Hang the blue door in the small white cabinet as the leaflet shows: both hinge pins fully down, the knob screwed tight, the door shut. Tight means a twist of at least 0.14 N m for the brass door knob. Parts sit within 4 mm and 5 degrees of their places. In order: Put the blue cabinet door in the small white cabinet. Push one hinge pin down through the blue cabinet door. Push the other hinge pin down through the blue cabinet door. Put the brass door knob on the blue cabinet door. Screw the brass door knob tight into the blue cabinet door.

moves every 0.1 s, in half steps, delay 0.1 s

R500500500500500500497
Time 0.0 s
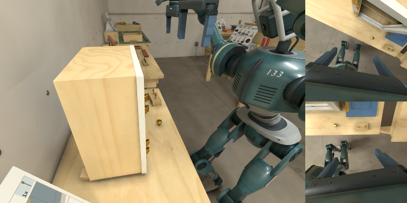C533 R525531467498600500464499593110e580511507 L529521365495600498461500592110e588502337

R496506516500498500500
R491516539500494500495e509516514
R486528563500490500500e517524522
R481536581500486500495e519532529
R480542591500484500500e519536529
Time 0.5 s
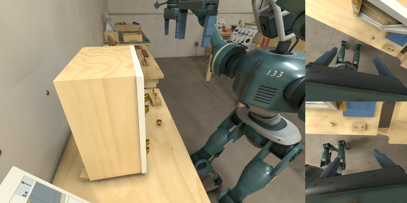C533 R523536477498600499459500591098e582514510 L529521365496600498461500592110e588502337

R477544596500484500495e526524521
R478546599502484501500e532510512
R481546598502484501495e531496503
R481546598502484501500e527488496
R478546599502484501494e517482489
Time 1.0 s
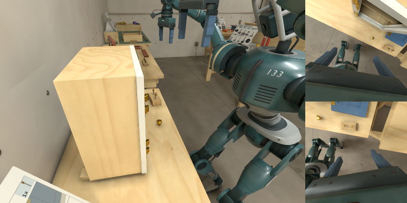C533 R517548502498600498446500584087e589520515 L529521365495600498460500592110e588501337

R478546601502484501500e503494497
R480546600502486501495
R481544598502486501500
R482542596502484501495
R481542593502484501500e470528510
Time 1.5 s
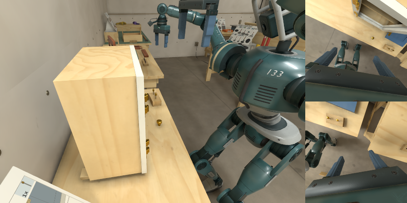C533 R512560527498600498435500576072e588522517 L529521365495600498460500592110e588501337

R476542594502484501497
R477538586502486501500
R481532570502488501500
R489520545
R495508519502498501500
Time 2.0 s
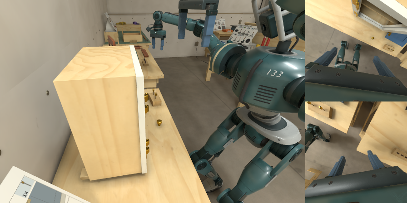C533 R507570548498600498426500567068e578530519 L529521365495600498461500592110e588502337

R499500504
hold
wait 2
B501500501
B506501509
R500500500 B514502523
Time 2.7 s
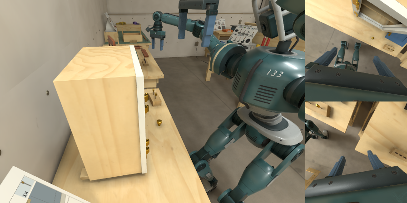C533 R506570549498600499425499566068e577531519 L529521365495600498460500592110e588502337

B524503539
B532504553
B539506563
B542507569
B544508572
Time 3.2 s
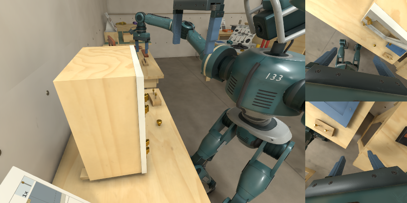C533 R474570522498600498416499554068e548531502 L524521344496600497447500585110e587502324

B543507571
B541507566
B535506558
B528504547
B519502532
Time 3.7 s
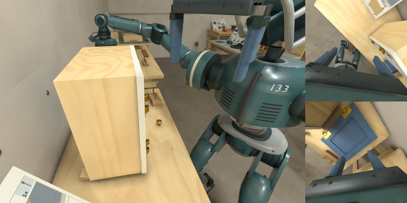C533 R430570466499600498405500532068e507531466 L523521306497600496427500569110e589502303

B510501516
hold
hold
hold
hold
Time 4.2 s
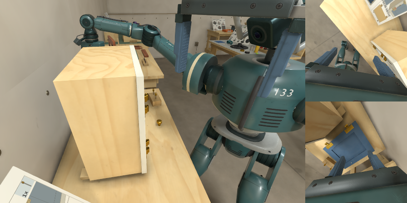C533 R422570451499600498403499526068e499531456 L525521297497600496423500564110e590502299

hold
hold
hold
R498502499
R493504495502496501500
R485510490501490503500e487514495
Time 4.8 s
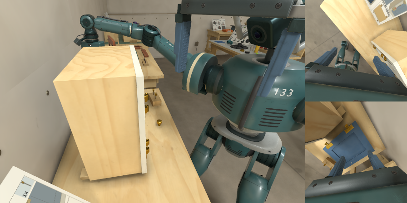C533 R422570451499600498403499526068e499531456 L525521297497600496423500564110e590502299

R474520485501484503500
R466530482503480503500e472536489
R462538481503476503500e468546489
R460548480502474505500e468554489
R462558487503476503500e468560488
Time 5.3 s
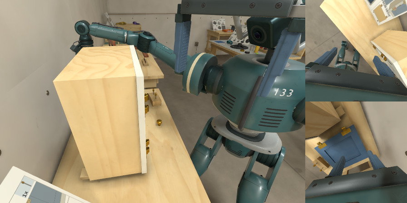C533 R414577446496600500400496508068e493538453 L525521297497600496423500564110e590502299

R465568495501478503500e473566487
R472576506499480502500e478568489
R483580515498482499500e486572492
R493580523499488497500
R502580529500492496500
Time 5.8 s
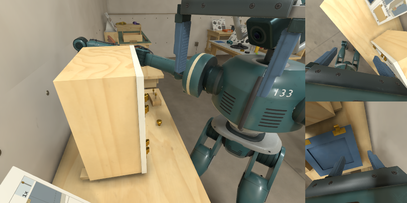C533 R408597447496600499401496490068e486555450 L525521297497600496423500564110e590502299

R505572530500494496500e501554496
R510562530500496496500
R512546524
R509530516501498498500
R503512508
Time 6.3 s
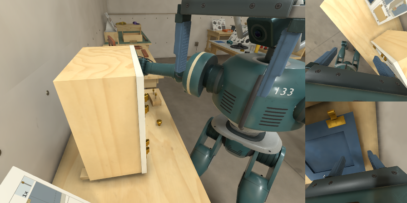C533 R410613454499600498401499486068e486569450 L525521297497600496423500564110e590501298

R501502503
hold
hold
R499514497
R499528497
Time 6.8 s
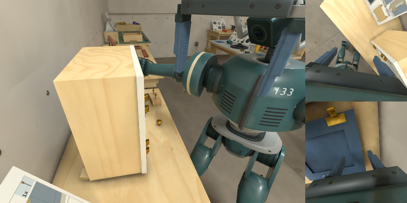C533 R411614455500600498401499485068e487570450 L525521297497600496423500564110e590501298

R501532498
R500526500498502499500
R500518500
R498510499500500500500
R500506500
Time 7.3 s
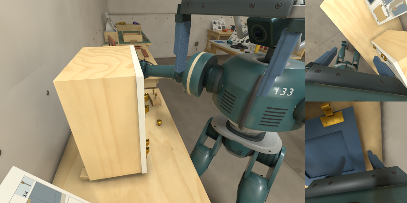C533 R410621454500600497401500486068e487573449 L525521297497600496423500564110e590501298

hold
hold
hold
R501514498
R503528499
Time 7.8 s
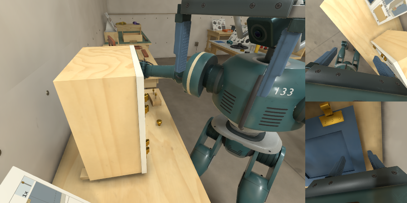C533 R410621454500600498401500486068e487573449 L525521297497600496423500564110e590501298

R502530501
R500524500
R498520499
R500518500
R502514501
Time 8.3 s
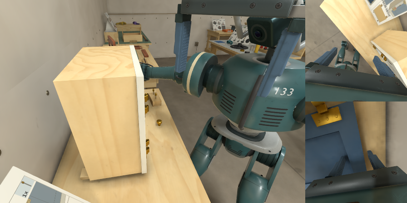C533 R411628454500600498401500485068e487576449 L525521297497600496423500564110e590501298

R502510501
hold
hold
R499500502500498500460
R499500502500498500460
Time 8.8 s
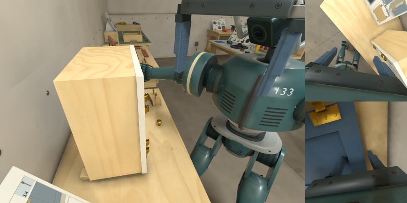C533 R411630454500600498401500485068e488578449 L525521297497600496423500564110e590501298

R500500500500500500460
R500500500500502500460
R500500500500500500460
R500500500500500500490
R500500500500500500490
R500500500500500500490
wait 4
R503486499499500508500
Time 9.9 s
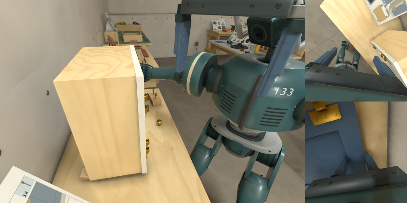C533 R411630454500600498401500485047e488577449 L525521297497600496423500564110e590501298

R505470498498500516500
R506452500497500525500
R510436502495500530500
R516426504494502536500
R520424504494502538500
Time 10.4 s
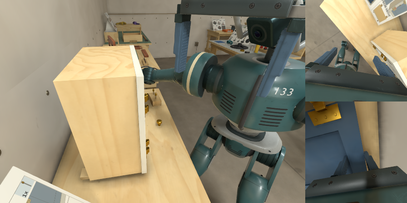C533 R413618454481598495403480485048e496584455 L524521297497600496423500564110e590501298

R526428506494500538500
R530428505494500538500
R536430508492500536500
R539434509493500534500
R543434510494498532500
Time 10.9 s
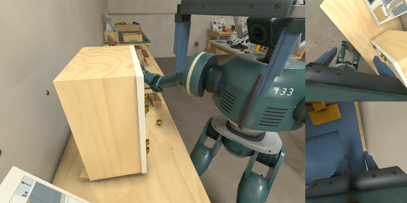C533 R421599456449585490416448488047e509598458 L524521297497600496423500564110e590501298

R548436508495498530500
R551442507495498530500
R553446508495498530500
R555450508495498530500e531532493
R555450508497498531500e542528502
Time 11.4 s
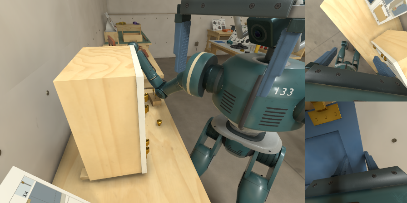C533 R435583459427567486434426491047e518607456 L524521297497600496423500564110e590501298

R557454507497498531500e548526499
R562456507496500533500
R565458508497500531500
R565460510495500530500
R559452508495498530500
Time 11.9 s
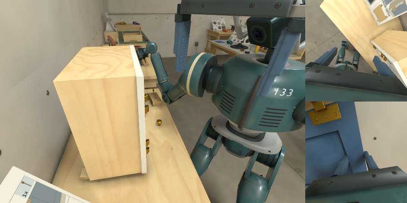C533 R452571461411543484457410494047e528616453 L524521297497600496423500564110e590501299

R549436506495498528500e514502503
R533426504495500528500e513492516
R516424502496500533500
R503426508495500535500
R498430516496502533500
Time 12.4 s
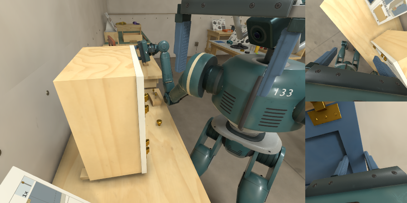C533 R462554463403516482484401498047e530618451 L525521297497600496423500564110e590502299

R500432532495504524500
R502428550497504514500
R502426561500506506500
R501426565500508504500
R499430562500508504500
